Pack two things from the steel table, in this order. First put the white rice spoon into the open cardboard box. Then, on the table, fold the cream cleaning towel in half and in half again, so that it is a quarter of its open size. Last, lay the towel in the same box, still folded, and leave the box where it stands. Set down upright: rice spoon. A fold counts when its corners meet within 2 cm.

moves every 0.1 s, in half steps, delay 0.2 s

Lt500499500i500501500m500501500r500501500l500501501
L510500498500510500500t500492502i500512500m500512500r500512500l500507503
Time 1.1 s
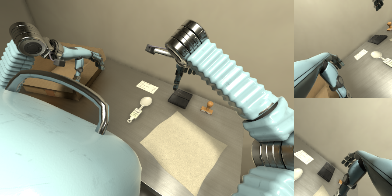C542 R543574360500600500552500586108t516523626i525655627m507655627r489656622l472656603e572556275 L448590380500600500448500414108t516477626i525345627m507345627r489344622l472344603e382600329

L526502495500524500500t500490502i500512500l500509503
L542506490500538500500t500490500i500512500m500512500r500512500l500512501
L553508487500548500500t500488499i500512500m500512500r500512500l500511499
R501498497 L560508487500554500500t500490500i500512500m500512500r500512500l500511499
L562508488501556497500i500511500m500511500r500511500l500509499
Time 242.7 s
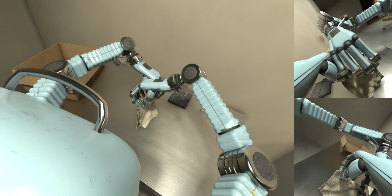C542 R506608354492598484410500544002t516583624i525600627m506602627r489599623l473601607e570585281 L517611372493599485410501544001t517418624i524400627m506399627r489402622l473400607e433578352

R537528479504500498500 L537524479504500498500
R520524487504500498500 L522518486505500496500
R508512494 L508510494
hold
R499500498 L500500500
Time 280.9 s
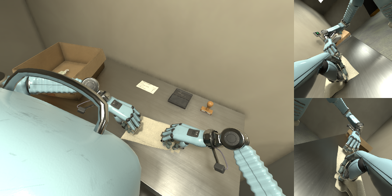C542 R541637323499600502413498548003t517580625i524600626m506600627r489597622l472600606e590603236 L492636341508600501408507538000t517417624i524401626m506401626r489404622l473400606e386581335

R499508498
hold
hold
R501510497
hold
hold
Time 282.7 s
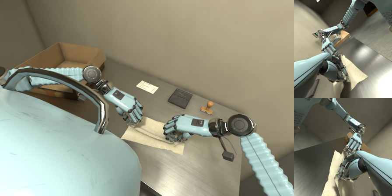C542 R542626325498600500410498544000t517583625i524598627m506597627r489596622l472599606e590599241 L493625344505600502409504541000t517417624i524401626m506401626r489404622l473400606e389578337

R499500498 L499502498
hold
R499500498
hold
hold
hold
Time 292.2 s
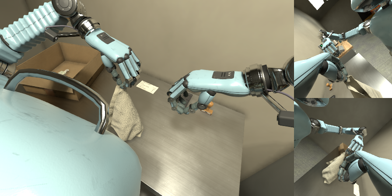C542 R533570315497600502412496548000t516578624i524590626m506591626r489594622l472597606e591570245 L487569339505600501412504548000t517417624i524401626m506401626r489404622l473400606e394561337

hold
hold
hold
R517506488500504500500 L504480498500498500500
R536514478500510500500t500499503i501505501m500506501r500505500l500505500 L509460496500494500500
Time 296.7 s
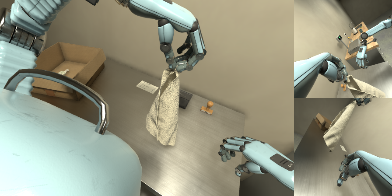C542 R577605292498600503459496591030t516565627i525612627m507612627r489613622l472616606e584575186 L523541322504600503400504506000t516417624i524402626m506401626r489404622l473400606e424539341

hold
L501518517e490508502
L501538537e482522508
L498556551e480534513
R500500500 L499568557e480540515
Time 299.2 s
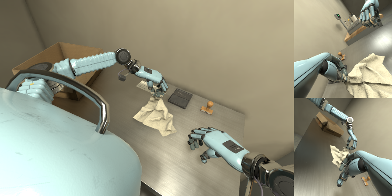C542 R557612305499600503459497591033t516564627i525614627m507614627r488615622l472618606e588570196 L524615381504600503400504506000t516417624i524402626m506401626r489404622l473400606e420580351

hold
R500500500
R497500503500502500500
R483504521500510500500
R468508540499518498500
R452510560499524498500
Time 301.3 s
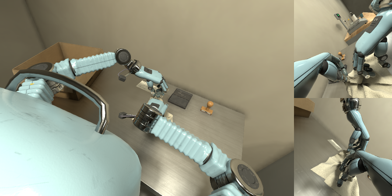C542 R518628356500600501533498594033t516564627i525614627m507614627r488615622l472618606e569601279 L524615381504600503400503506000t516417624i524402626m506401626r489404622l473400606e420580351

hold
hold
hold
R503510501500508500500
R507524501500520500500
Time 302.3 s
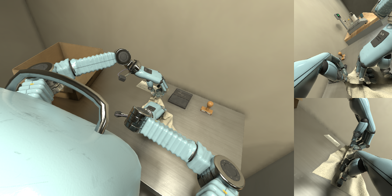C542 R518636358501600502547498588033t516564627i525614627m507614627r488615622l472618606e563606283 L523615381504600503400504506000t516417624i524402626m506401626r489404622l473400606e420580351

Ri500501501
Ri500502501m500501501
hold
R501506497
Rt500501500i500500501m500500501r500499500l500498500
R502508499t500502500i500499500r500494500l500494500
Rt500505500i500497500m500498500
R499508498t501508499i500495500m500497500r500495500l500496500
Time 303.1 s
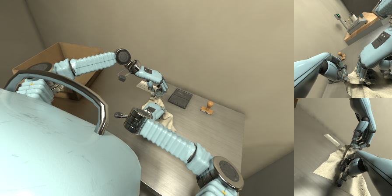C542 R518637358501600503548497588033t516564627i525614627m507614627r488615622l472617606e563606283 L523615381504600503400504506000t516417624i524402626m506401626r489404622l473400606e420580351

R499508498t501508499i499494500m500496500r500496500l500497500
Rt500507499i499494500m500496500r500496500l500496500
Ri500495500m500497500
Rt500503499m500497500r500497500l500497500
Rt500502500i500497500
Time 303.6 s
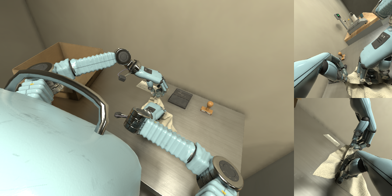C542 R518637358501600503548497588018t517574626i524608626m506609626r489607623l472609606e562606283 L524615381504600503400504506000t516417624i524402626m506401626r489404622l473400606e420580351

Rt500501500i500497500m500498500r500498500l500498500
Rt500502499i500495501m500495501r500494500l500494500
R501508497t500504498i500495501r500495500
hold
Rt500503498i499496500m500498500r500498500
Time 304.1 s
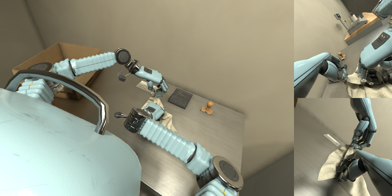C542 R518637358501600503548497588009t517578626i525603626m506605626r489602623l472605606e562606283 L524615381504600503400504506000t516417624i524402626m506401626r489404622l473400606e420580351

Rt500503499m500498500l500499500
hold
R498508496
Rm500499500
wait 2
R502486495498494501500
R504472489498486501500
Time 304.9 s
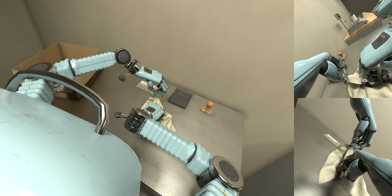C542 R518637358501600503548497588003t516581624i524600626m506601626r489598623l472600606e562606283 L524615381504600503400504506000t516417624i524402626m506401626r489404622l473400606e420580351

R504460489498484501500m500499500
R502456490498484501500l500499500
R502460490498486501500r500499500
R503468492498488501500
R502480495
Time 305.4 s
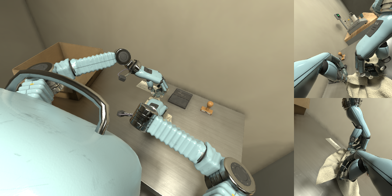C542 R519628356500600501537499593001t517582624i524599627m506600626r489597623l472600606e567602280 L524615381504600503400504506000t516417624i524402626m506401626r489404622l473400606e420580351

R501492497500498500500
hold
hold
hold
R491516495
R485532491
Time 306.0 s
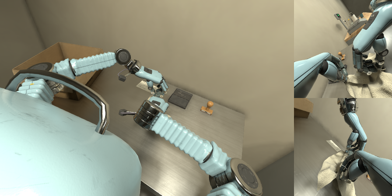C542 R519625355500600501533499595001t517582624i524599627m506600626r489597622l472600606e569600279 L524615381504600503400504506000t516417624i524402626m506401626r489404622l473400606e420580351

R483538490
R485532491t500501500e496514500
R491518495t500497502i500502500m500503501r500504500l500504500
Rt500493503i501508501m500508501r500511500l500511501
Rt500487502i501513501m500511501r500515500l500513501
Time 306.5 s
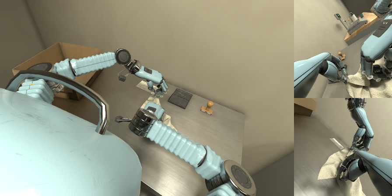C542 R516632353500600501533499594001t517582624i524599627m506600626r489597622l472600606e568604279 L524615381504600503400503506000t516417624i524402626m506401626r489404622l473400606e420580351

Rt500488500m500509500l500511500
Rt500492500r500506500
Rt500496501
Rt499495501
Rt500501499
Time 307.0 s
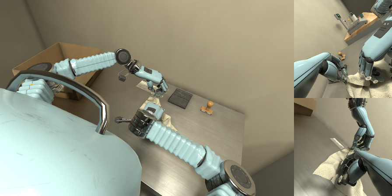C542 R516633353500600501533499595028t516567627i525612628m506612627r489613623l472615607e568604279 L524615381504600503400504506000t516417624i524402626m506401626r489404622l473400606e420580351

Rt500502498
R499500498
Rt500500499
hold
hold
hold
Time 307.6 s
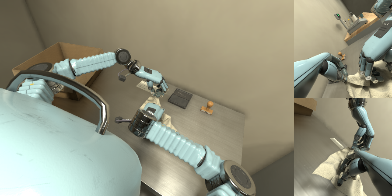C542 R516633353500600501533499594030t516566626i525612628m506612627r489613623l472615607e568604279 L524615381504600503400504506000t516417624i524402626m506401626r489404622l473400606e420580351

R502474495500494500500t500498500i500502500m500502500r500502500l500502500
R508448488500488500500
R520444476500482500500i500502500
R530456465500474500500
R539476455500468500500 L500500500
R544492450500466500500
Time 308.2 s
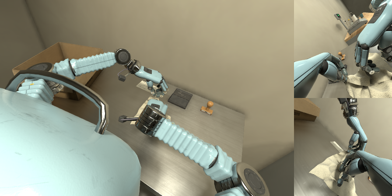C542 R518623349500600501522499598033t516565627i525614628m506614627r488615623l472617607e572600276 L523615381504600503400504506000t516417624i524402626m506401626r489404622l473400606e419580351

R546500449498466501500
R547500449498464501500e553482392
R547500447501464502500e544476387
R547500447501466502500
R546500449498466501500
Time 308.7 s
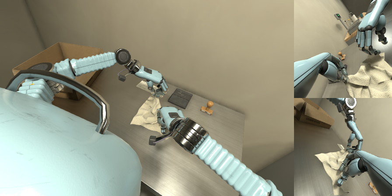C542 R530621336500600501489499599033t516565627i525614628m506614627r489615623l472617607e588597252 L523615381504600503400504506000t516417624i524402626m506401626r489404622l473400606e420580351

R543500453498468501500
R536500462501474502500
R526500474501482502500
R514500487498492501500
R505500496498498501500
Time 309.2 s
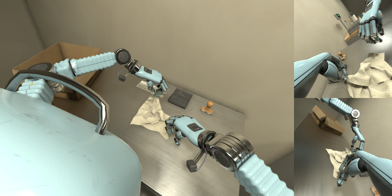C542 R541621324499600502461498592033t516565627i525614628m506614627r489615623l472617607e594590226 L524615381504600503400504506000t516417624i524402626m506401626r489404622l473400606e419580351

hold
hold
R488502512500508500500t500504500i500495500m500495500r500495500l500495500
R474502526500518500500t500502500i500498500m500499500
R464502538499526498500t500503500i500496500m500496500
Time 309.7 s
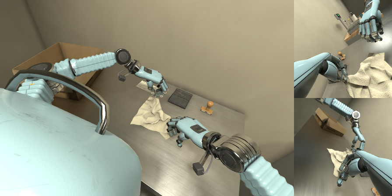C542 R542621323499600501460499592033t516565627i525614628m506614627r489615623l472617607e594589223 L523615381504600503400503506000t516417624i524402626m506401626r489404622l473400606e419580351

R458502543499530498500t500503500m500498500
R454504544500532500500t500501500i500499500m501500500
R455504546502532499500i500499500m500499500
R455502546502532499500
R453502547502534499500
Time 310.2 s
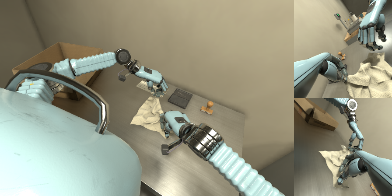C542 R532622334499600500485500599025t516569627i525610628m507610627r489610623l472612607e591595242 L523615381504600503400503506000t516417624i524402626m506401626r489404622l473400606e419580351

R453504547502534499500
R454506544499532498500
R457514541499528498500
R463524536502524499500
R478536520502516499500
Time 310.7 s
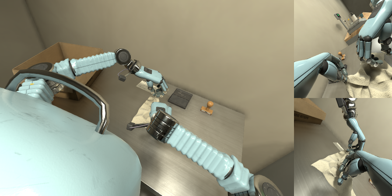C542 R519624347500600500516500599024t516568627i525609628m506609627r489610623l472612607e578599269 L523615381504600503400503506000t516417624i524402626m506401626r489404622l473400606e420580351

R492544506
R498546501e499520492
R500538500500500500500
R499520498
R499508498
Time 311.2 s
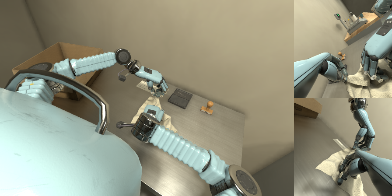C542 R515634351501600501526499597024t516568627i525609628m506609627r489610623l472612607e570605276 L524615381504600503400503506000t516417624i524402626m506401626r489404622l473400606e420580351

hold
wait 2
Rt500501502i500498500m500498500r500498500l501498500
Rt500503500
Rt500503501m500499500r500494500l500494500
Rt500501500m500499500r500499500l500499500
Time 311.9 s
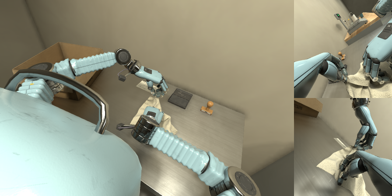C542 R515636351500600501526499597023t516569627i525608628m506609627r489609623l472612607e570606275 L523615381504600503400504506000t516417624i524402626m506401626r489404622l473400606e420580351

Ri500499500r500495500l500495500
Rt500500499i500497500m500497500r500499500l500500499
Ri500499500m500499500r500496500l500497500
Rt500502498i500497499l500497500
Rt500505497i499496499m500498500r500497500
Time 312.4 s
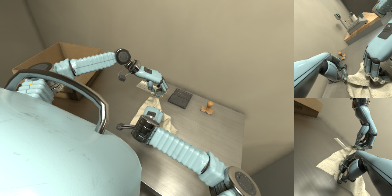C542 R515636351500600501526499597018t516572628i525606628m506606627r489604623l473606606e570606275 L523615381504600503400504506000t516417624i524402626m506401626r489404622l473400606e420580350

Rt500501500i500499500m500499500r500503500l500503500
Rt500501501i500499501m500497500r500501500l500502500
Rt500501500i500499500m500499500r500497500l500497500
Rt500502500i500496500m500496500r500497500l500497500
Ri500499500m500499500r500496500l500496500
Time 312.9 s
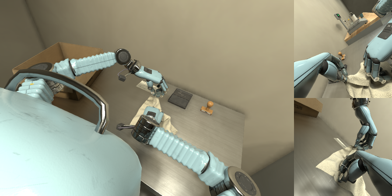C542 R515636351500600501526499597013t516575626i525603627m506604627r489603623l472606606e570606275 L523615381504600503400504506000t516417624i524402626m506401626r489404622l473400606e420580350

Rt500504499i500498499r500497500l500497500
Rt500507498i499497499m500499499l500497500
Rt500507498i499496499m500498499
Rr500499500
hold
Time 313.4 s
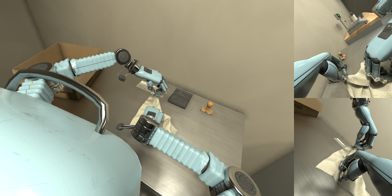C542 R515636351500600501526499597004t516580625i524599627m506602627r489598623l472600606e570606275 L523615381504600503400504506000t516417624i524402626m506401626r489404622l473400606e420580350

Rt501503499i500497500m500498500r500498500l500498500
hold
hold
hold
hold
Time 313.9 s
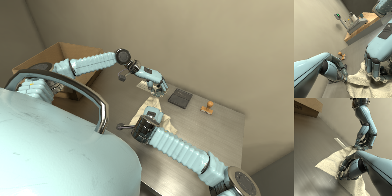C542 R515636351500600501526499597000t516583625i524598627m506600627r489595623l472598607e570606275 L523615381504600503400504506000t516417624i524402626m506401626r489404622l473400606e420580350

R505482496500494500500
R510464493500490500500t500504499i500496499m500497500r500499500l500499500
R512454493500488500500l500498500
R512454493500486500500t500505498r500498500
R511458495500488500500i499495499
R509466496500490500500t501505498m500498499
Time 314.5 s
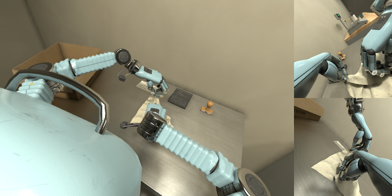C542 R517628349500600501518499598000t516583625i525597627m506598627r489594623l472597607e573602274 L523615381504600503400504506000t516417624i524402626m506401626r489404622l473400606e420580350

R505480498l500499500
hold
hold
hold
R499500498
R505490498500496500500 L497490499
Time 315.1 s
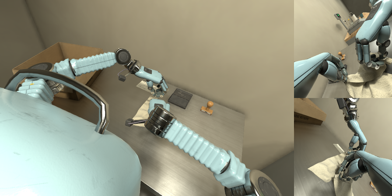C542 R519623349501600501512499599000t516583625i525597627m507598627r489593622l472595607e576598271 L523615381504600503400504506000t516417624i524402626m506401626r489404622l473400606e420580350

R517474499501488502500 L492476501500502500500
R527456501501480502500 L487464501500504500500
R536444502500474500500 L486454502500504500500
R538436503502472499500e531456462 L483450505500506500500
R540434502503472501500 L481450506500506500500
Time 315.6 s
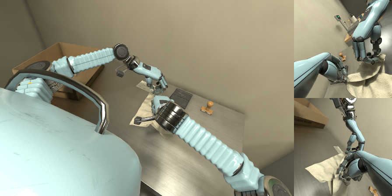C542 R523616349500600501501499600000t516583625i525597627m507598627r489593622l472595607e580595268 L521610381504600503400504508000t516417624i524402626m506401626r489404622l473400606e419578350

R542434506501472502500 L485446505500506500500
R543432509501472502500 L487444506
R544432516503472501500 L491444508500504500500
R546434521502474499500 L493442510500506500500
R546436526500474500500 L496440511501506502500e529466502
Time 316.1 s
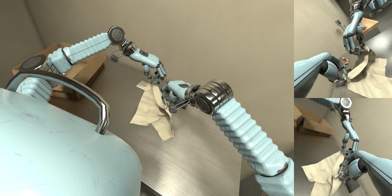C542 R534598351499600502474498597000t516583625i525597627m507598627r489593622l472595607e586585259 L517595383504600503401504512000t516417624i524402626m506401626r489404622l473400606e420573350

R544436526500474500500 L499440512501506502500e530466498
R545436528502476499500 L500442511500504500500e530466498
R545436528502476499500 L500442511500504500500
R543444529500478500500 L502448514500504500500
R541450534502482499500 L509452520500504500500
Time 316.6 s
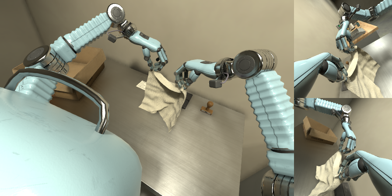C542 R547580358498600502451497587000t516583625i525597627m507598627r489593622l472595607e584577264 L517579386504600503402504517000t516417624i524402626m506401626r489404622l473400606e427565350

R536458537502484499500 L511460521501504502500
R534464538501488497500 L514466522501504502500
R528472534501492497500 L514472522
R520480526499494498500 L512480519502502499500
R518486521499496498500 L509486511503502501500
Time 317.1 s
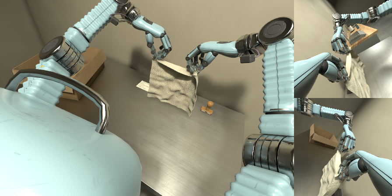C542 R557568368497600502437497578000t516583625i525597627m507598627r489593622l472595607e572564278 L519568392504600502402504522000t516417624i524402626m506401626r489404622l473400606e443556349

R512492512501498497500 L505490502
Le525486487
R503500501e479482507
Re481484506
L498500501
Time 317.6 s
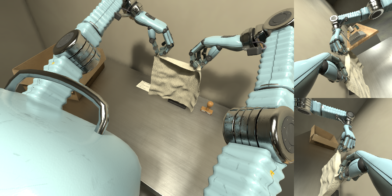C542 R560566371497600502434496575000t516583625i525597627m507598627r489593622l472595607e559551285 L521565394504600503403504523000t516417624i524402626m506401626r489404622l473400606e458549343

hold
hold
hold
hold
R499498498
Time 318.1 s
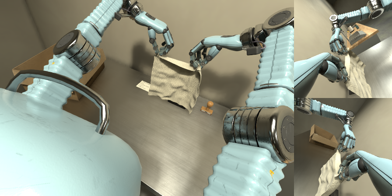C542 R560566372497600502435497576000t516583625i525597627m507598627r489593622l472595607e558551286 L521565394504600503403503523000t516417624i524402626m506401626r489404622l473400606e458549343

hold
hold
hold
hold
hold
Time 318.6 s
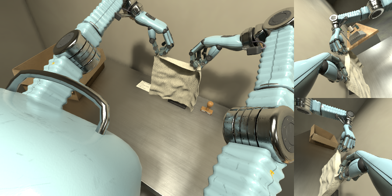C542 R560566372497600502435497576000t516583625i525597627m507598627r489593622l472595607e558551285 L521565394504600503403503522000t516417624i524402626m506401626r489404622l473400606e458549343

hold
hold
hold
hold
hold
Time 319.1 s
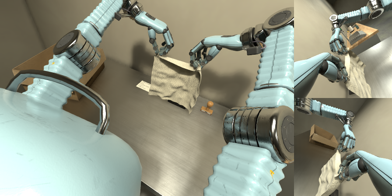C542 R560566372497600502435497576000t516583625i525597627m507598627r489593622l472595607e558551285 L521565394504600503403503522000t516417624i524402626m506401626r489404622l473400606e458549343

hold
R493508490500496500500 L495508493500502500500
R489516479500494500500 L490518482499504498500
R488522473500494500500 L486522478499506498500
R483526466500492500500 L481526471499508498500
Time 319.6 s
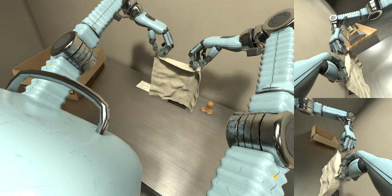C542 R559567370498600502433497574000t516583625i525597627m507598627r489593622l472595607e561553285 L520567393504600503403503523000t516417624i524402626m506401626r489404622l473400606e454550345

R476544450500490500500 L474544455499510498500
R466562436500486500500 L465564441497510499500e396558513
R461572430501484502500 L460572433497512499500e393552501
R460574428499486503500e546574441 L457574427497514499500
R460576428497486503500 L458576429498514501500
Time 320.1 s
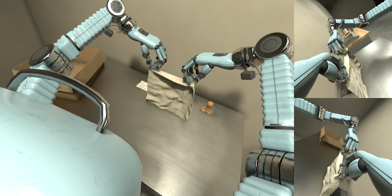C542 R552579358499600502427498568000t516583625i525597627m507598627r489593622l472595607e577572274 L514579382504600503405503531000t517417624i524402626m506401626r489404622l473400606e431564351

R461574430499486503500 L459574431498512501500
R461576430498486501500 L459574431497512499500
R461574430498488501500 L459574431497512499500
R461574432498490501500 L460572433498510501500
R461574432499492503500 L460572433498508501500
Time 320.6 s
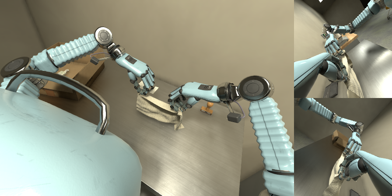C542 R541599339498600502419497559000t516583625i525597627m507598627r489593622l472595607e586591258 L503599363505600502409504541000t517417624i524402626m506401626r489404622l473400606e408574347

R461572432499494503500 L461572432500506500500e439504466
R461572432498494501500 L461572432500506500500
R464572433498494501500 L460570434498508501500
R466570436498494501500 L462570438498508501500
R468562442 L466564443498506501500
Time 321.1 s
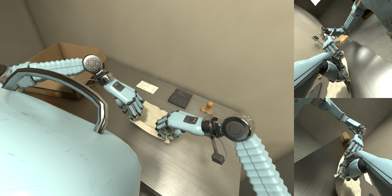C542 R531619321498600502416497554000t516583625i525597627m507598627r489593622l472595607e589604241 L492619345505600502412503547000t517417624i524402626m506401626r489404622l473400606e391578338

R471554449 L469554450498506501500
R479542461 L477540462500508500500
R486530473 L484528474500506500500
R494514487500498500500 L493514488
hold
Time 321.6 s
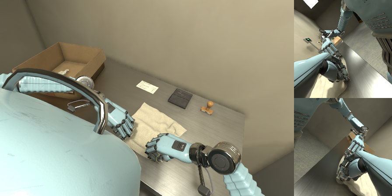C542 R524634307498600502415497552000t516583625i525597627m507598627r489593622l472595607e587613227 L484634332505600501415504553000t517417624i524402626m506401626r489404622l473400606e383579332

R500500500 L500500500
R500500500498500501500
R503492501 L503494501
R511474506 L512474503
R522454510 L523452507e517488514
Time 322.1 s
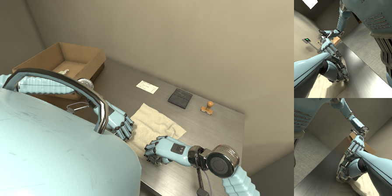C542 R523635306497600501414497551000t516583625i525597627m507598627r489593622l472595607e587614225 L483635331505600501415504553000t517417624i524402626m506401626r489404622l473400606e382579331

R529440511e515462515 L533436510500498500500
R534434513 L536432513
R537434514 L539432514
R538436516 L540436515
R540438517 L541438515
